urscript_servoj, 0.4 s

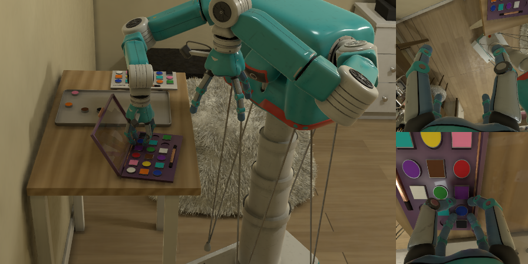R joints 55 41 -63 103 66 -90 151, 420 -166 28, 0 0 -100, 12 -99 0, 33, tips 0 -23 123, 23 0 123, 0 23 124, -23 0 123. L joints 86 59 -46 101 -76 115 -26, 432 242 359, 0 0 -100, 0 -100 0, 126, tips 0 73 123, 73 0 123, 0 -73 123, -73 0 123. Torso joints 455. Base. Camera 1069 1075 911, -49 -70 -52, -84 54 6
servoj([0.9631, 0.7176, -1.1035, 1.8033, 1.1548, -1.5653, 2.6415]) # right
rq_move(188) # right
set_thumb([0.000, -0.023, 0.123]) # right
set_index([0.023, 0.000, 0.123]) # right
set_middle([0.000, 0.023, 0.124]) # right
set_ring([-0.023, 0.000, 0.123]) # right
servoj([1.4974, 1.0359, -0.8055, 1.7556, -1.3325, 2.0103, -0.4542]) # left
rq_move(0) # left
set_thumb([0.000, 0.073, 0.123]) # left
set_index([0.073, 0.000, 0.123]) # left
set_middle([0.000, -0.073, 0.123]) # left
set_ring([-0.073, 0.000, 0.123]) # left
set_torso([0.455])
set_base([0.000, 0.000, 0.0000])

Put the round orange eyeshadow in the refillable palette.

servoj([0.9677, 0.8187, -1.0873, 1.9394, 1.2075, -1.5860, 2.6760]) # right
rq_move(187) # right
servoj([1.5013, 1.0352, -0.8047, 1.7547, -1.3302, 2.0130, -0.4520]) # left
set_torso([0.454])
set_base([0.000, 0.000, -0.0005])
